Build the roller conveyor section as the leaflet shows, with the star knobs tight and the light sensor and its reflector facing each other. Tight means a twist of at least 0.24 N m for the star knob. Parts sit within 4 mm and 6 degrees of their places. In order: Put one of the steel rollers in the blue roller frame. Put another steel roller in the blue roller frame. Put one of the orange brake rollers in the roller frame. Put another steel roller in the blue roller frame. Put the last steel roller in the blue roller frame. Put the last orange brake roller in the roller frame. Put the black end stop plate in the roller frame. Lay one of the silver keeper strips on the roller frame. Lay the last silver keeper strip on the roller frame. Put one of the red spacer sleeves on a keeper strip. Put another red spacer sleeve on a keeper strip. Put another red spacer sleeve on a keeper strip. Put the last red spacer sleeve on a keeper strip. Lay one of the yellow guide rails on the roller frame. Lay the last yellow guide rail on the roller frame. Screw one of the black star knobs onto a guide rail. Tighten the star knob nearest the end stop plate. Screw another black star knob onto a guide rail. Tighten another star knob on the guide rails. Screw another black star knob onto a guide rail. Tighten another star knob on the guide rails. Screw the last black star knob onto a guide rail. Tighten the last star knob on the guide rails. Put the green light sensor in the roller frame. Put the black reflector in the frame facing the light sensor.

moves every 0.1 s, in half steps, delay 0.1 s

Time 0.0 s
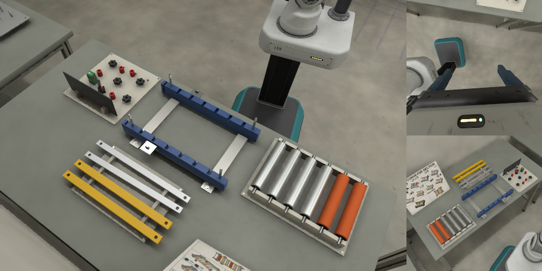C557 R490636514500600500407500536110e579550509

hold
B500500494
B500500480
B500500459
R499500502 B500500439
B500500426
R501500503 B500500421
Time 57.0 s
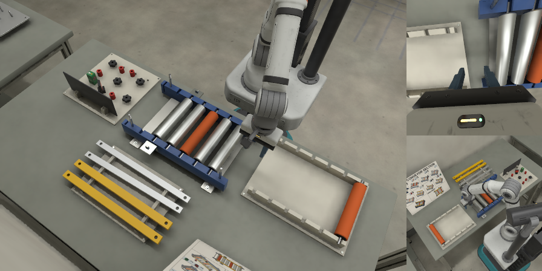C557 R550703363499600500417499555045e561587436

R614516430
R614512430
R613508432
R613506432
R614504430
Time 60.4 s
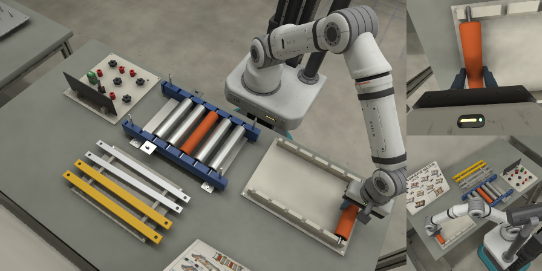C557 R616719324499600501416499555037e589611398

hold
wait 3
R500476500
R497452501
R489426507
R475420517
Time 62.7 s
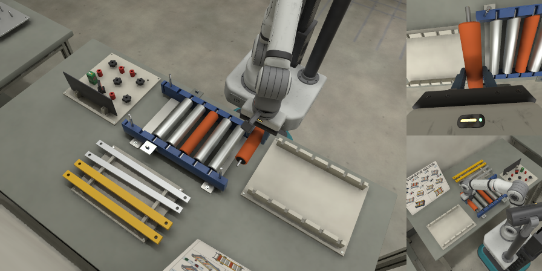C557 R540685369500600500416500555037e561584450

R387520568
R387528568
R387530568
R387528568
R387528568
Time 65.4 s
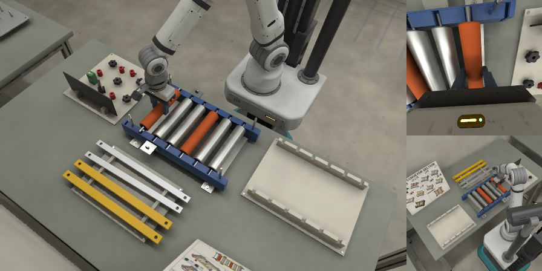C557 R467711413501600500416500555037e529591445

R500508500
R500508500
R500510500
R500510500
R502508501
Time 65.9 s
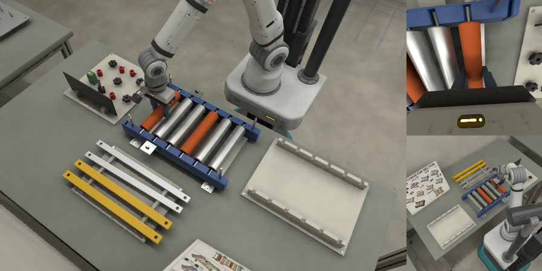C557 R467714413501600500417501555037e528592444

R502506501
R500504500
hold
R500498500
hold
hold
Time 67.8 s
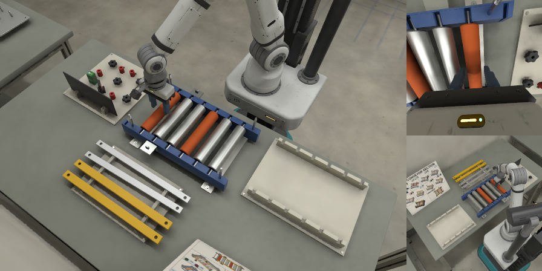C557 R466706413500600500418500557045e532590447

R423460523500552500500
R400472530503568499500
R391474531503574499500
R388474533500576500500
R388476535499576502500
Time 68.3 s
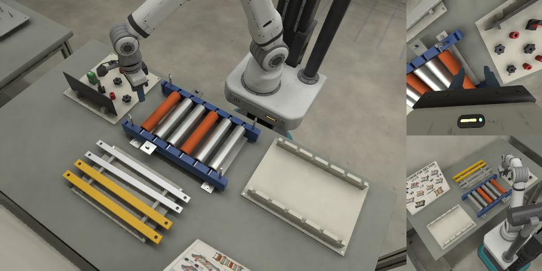C557 R446696419501600500452500588045e523593447

R388482535502576501500
R386492532502576501500
R391500529501574503500
R398502529501570503500
R416502525501558503500
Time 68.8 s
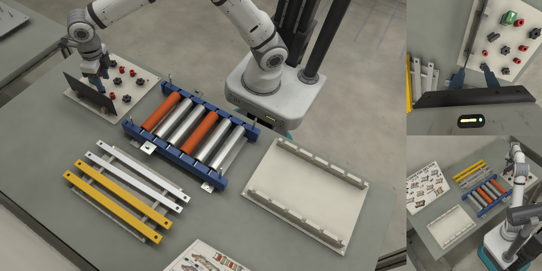C557 R416693427501600500521499598045e502606448

R435502519499544502500
R460500512499528502500
R479498506500514500500
R493500502500506500500
hold
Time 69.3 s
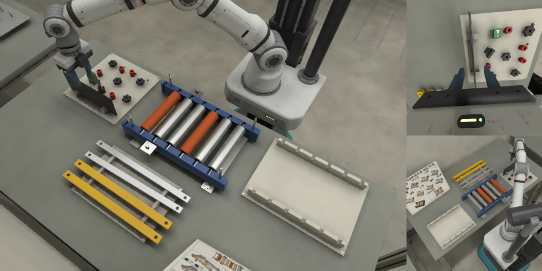C557 R401693431501600500554499584045e490617448

R500498500
hold
R500500500
hold
hold
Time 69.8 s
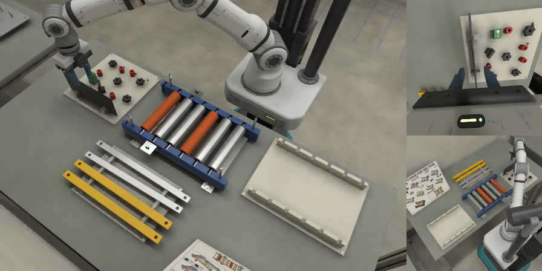C557 R400693431501600500555499584045e490617448

R500518500499500502477
R500536500
R500548500
R500548500
R500540500
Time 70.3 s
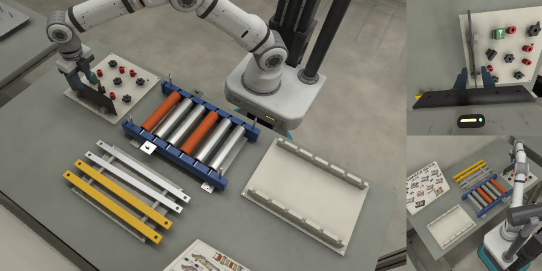C557 R400699431500600500555500584027e490618448

R500528500
R500514500
hold
hold
R500498500500500500478
hold
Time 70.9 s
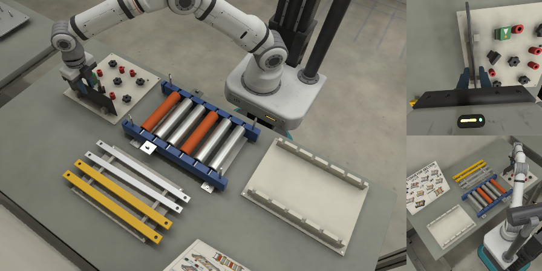C557 R400706431500600500555500584022e488620448

hold
hold
hold
hold
hold
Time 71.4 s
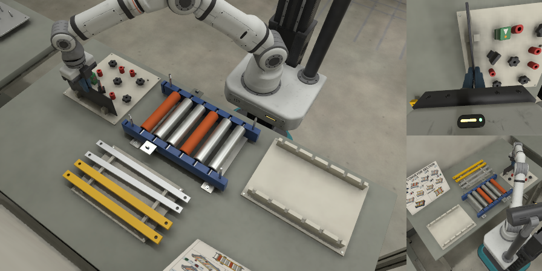C557 R400706431500600500555500584003e488620448

hold
R500476500
R502452501
R509430499500494500500
R520428496500482500500
R545448492500462500500
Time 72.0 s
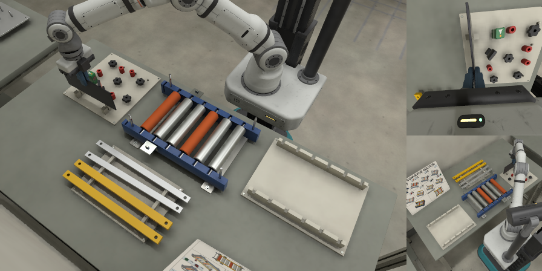C557 R402694431500600500550500587003e492615448

R569472489500442500500
R583484485500430500500
R588486483500426500500
R590486481500424500500
R592486484500424500500
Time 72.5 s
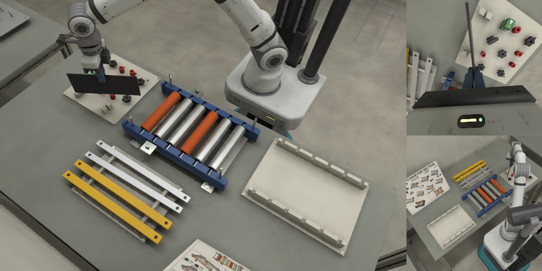C557 R423689427499600500489500599003e510600449

R590486483501424498500
R590488483501424498500
R585494484500428500500
R578502486500434500500
R563506489501446498500
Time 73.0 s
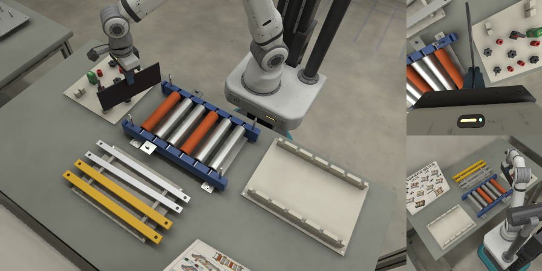C557 R446687423499600500429500571003e528591451

R545508492501460498500
R527508494500476500500
R513508498500490500500
R504508499
R500506500
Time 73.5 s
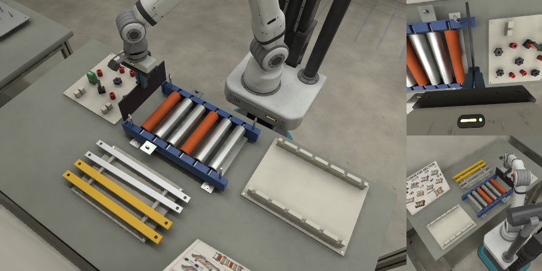C557 R453690422500600500416500555003e532589451

R500504500500500500500
hold
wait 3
R500500500
R500504500
R500508500
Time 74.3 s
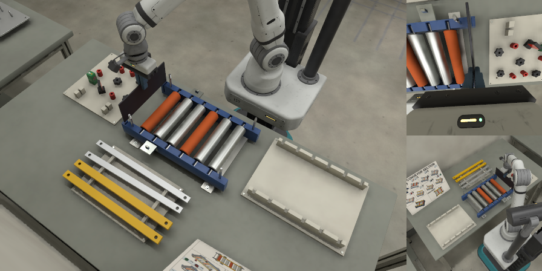C557 R453691422500600500416500555003e531589451

R500510500
R500510500500498500500
R500510500
R500510500
R500510500
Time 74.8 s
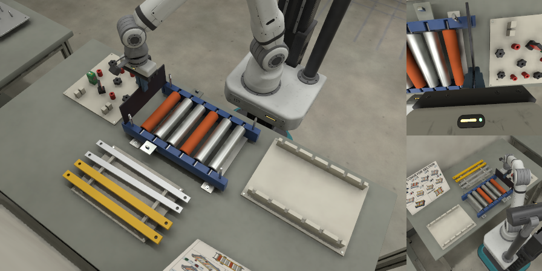C557 R453694422500600500416500554003e530590450

R501510503
R500510500
R500510500
R500508500
R500508500
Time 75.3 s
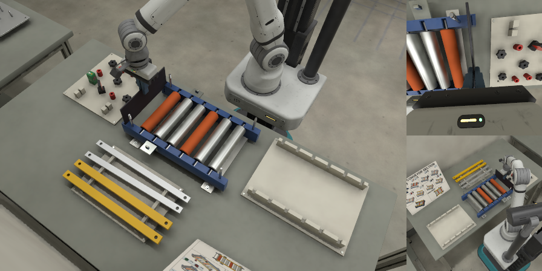C557 R453697422500600500416500554003e529591450

R500510500
R500512500
R500510500
R499508502
R499510502
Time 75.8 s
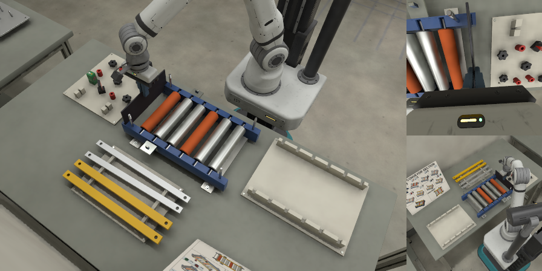C557 R453700422500600500416500554003e527591449

R500510500
R500510500
R500508500
R500504500
R500502500
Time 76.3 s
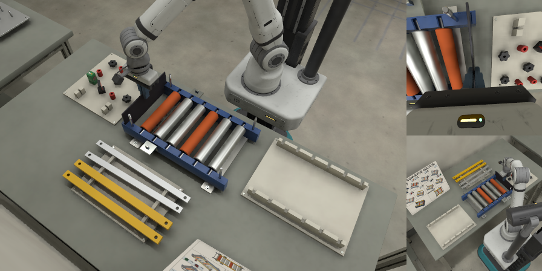C557 R453703422500600500416500554003e526592449

hold
hold
R500498500
hold
hold
hold
R500500500500500500528
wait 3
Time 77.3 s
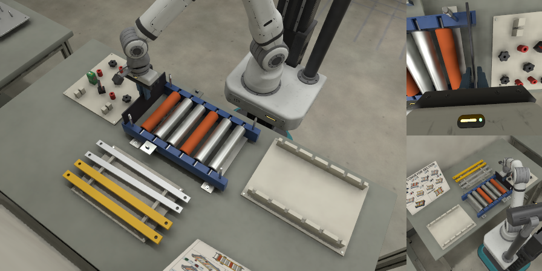C557 R453703422500600500416500554022e526592449

hold
hold
R500494500
R500474500
R501452498500502500500
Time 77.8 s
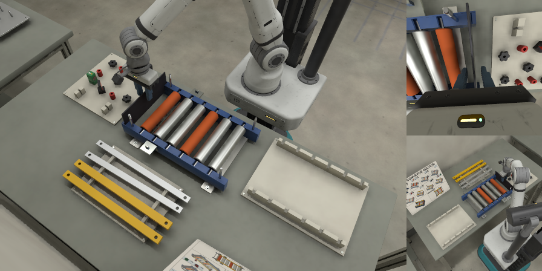C557 R453701422500600500416500554031e527591449

R501440490500508500500
R501446473500520500500
R500464441500542500500
R500486411500562500500
R500514397500572500500
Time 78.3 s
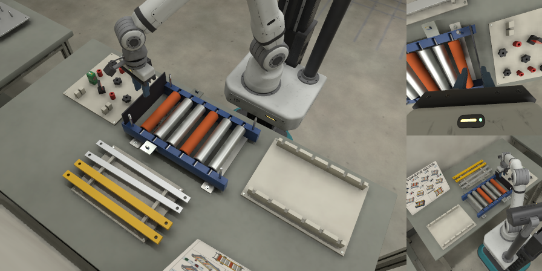C557 R453690413500600500430500572031e531590448

R500534392498576499500
R500540391498576499500
R498540390500578500500
R500542391500578500500
R500542392498576499500
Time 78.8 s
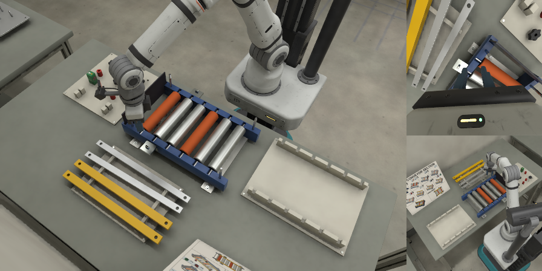C557 R454699384500600501493499600031e523597434

R500540397497572501500
R499540407499566502500
R498542428500552500500
R500538449498536499500
R501524473497522501500
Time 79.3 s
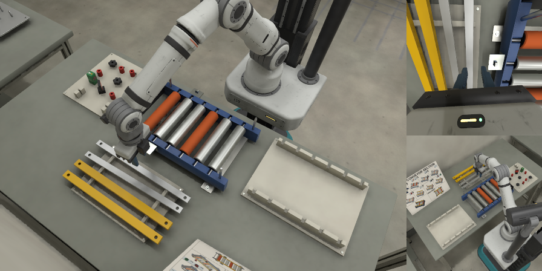C557 R454711360500600501551499586031e515610416

R500508487497510501500
R499500496
hold
R500500500500500500500
hold
hold
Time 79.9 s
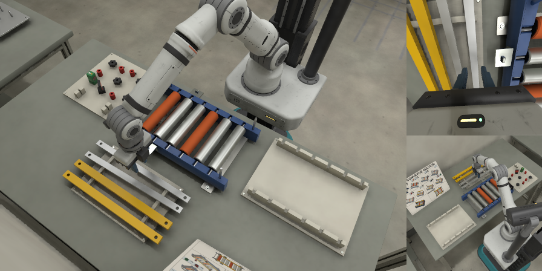C557 R454712358500600500555500584031e514611415

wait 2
R499520502
R501540503
R499544502
R500534500
R500518500
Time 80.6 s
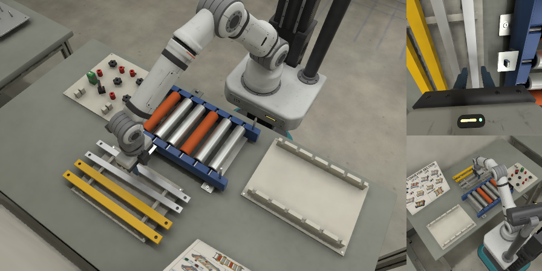C557 R454718358500600500555500584031e513613414

hold
hold
hold
R500500500500500500478
hold
hold
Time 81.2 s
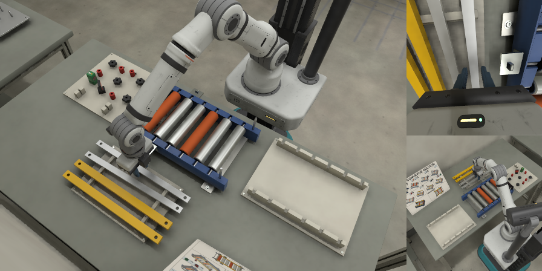C557 R454721358500600500555500584028e512614413

hold
hold
hold
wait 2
R502476501
R502450501
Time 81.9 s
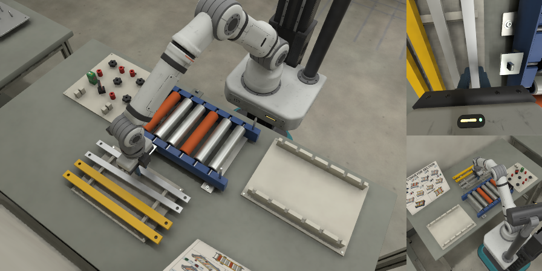C557 R454720358500600500555500584019e512614413

R509428505
R522422511
R549420524
R573418535
R587424541
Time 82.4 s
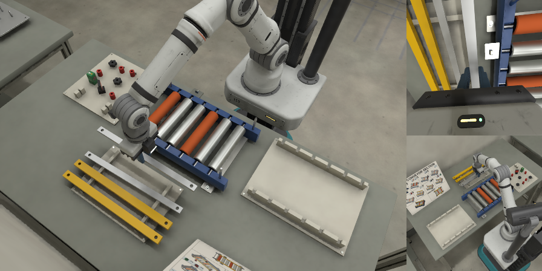C557 R461702362500600500555500584019e520605419

R586436541
R572464536
R554488526
R533504515
R516506508
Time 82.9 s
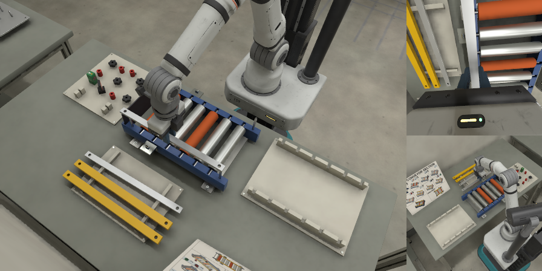C557 R480691371500600500555500584019e537592433

R505506504
R502504501
R500502500
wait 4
R500500500
R500506500
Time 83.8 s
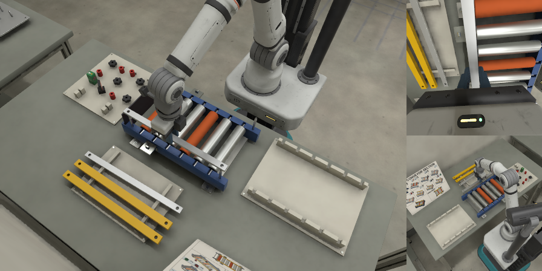C557 R481692371500600500555500584019e537592433

R500510500
R500510500
R500510500
R500510500
R500510500
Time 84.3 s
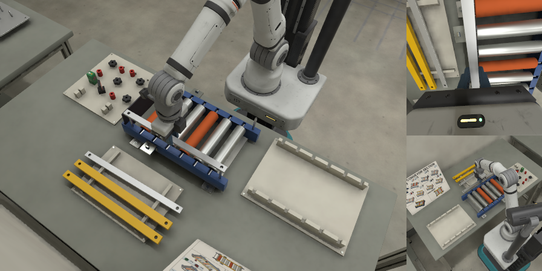C557 R481695371500600500555500584019e536592432

R499510502
R499510502
R500510500
R500510500
R500510500
